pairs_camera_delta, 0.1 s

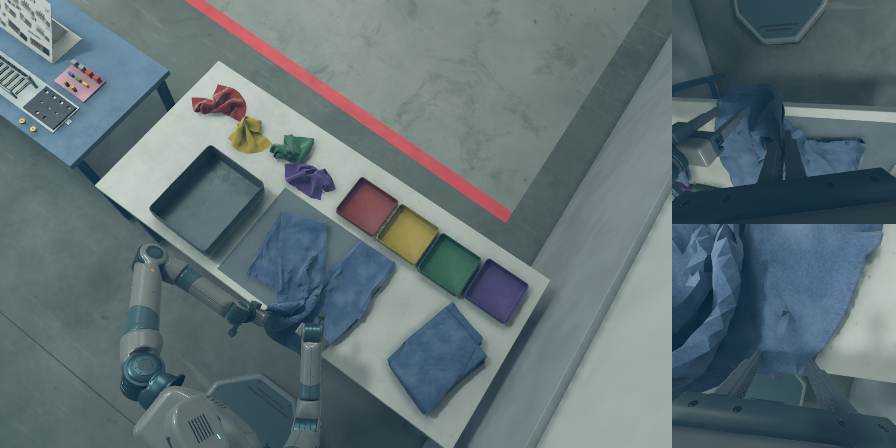R -98 485 2111, -5 34 94, 82 56 -16, 80. L -268 353 2019, 29 18 94, -86 -39 34, 5. Base. Camera 2976, 5 -34 -94

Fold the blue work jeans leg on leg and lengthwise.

R: position x=-1 y=+3 z=+8 rotation rx=+0.1 ry=+0.1 rz=+0.0 | L: position x=+0 y=+0 z=+0 rotation rx=+0.0 ry=+0.0 rz=-0.1 grip=+2 | base forward=+0 left=+0 turn_left=+0.0
